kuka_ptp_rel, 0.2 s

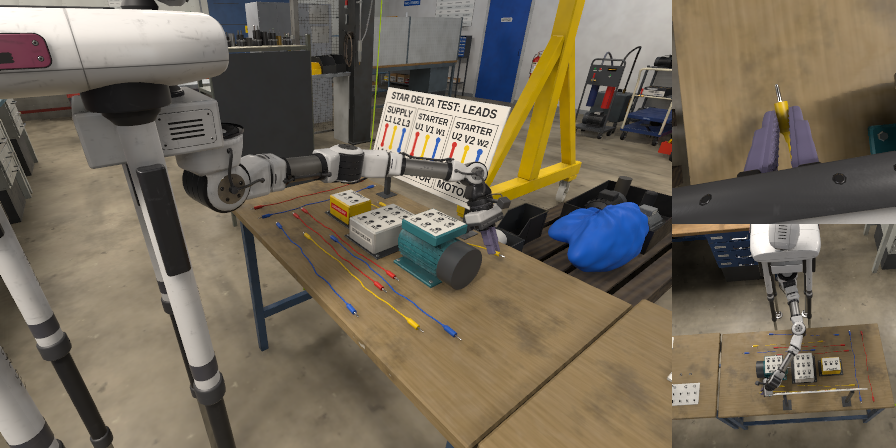R joints -14 84 94 47 -112 -66 -122, 923 -218 53, 5 -47 -88, -100 -9 0, 12. Torso joints 679. Base. Camera 68 -714 610, 48 74 -47, 84 -55 -1

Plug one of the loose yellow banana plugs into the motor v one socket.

PTP_REL {A1 0.21, A2 2.59, A3 -1.06, A4 0.77, A5 0.29, A6 -2.29, A7 -0.94}
GRIP(0.0)
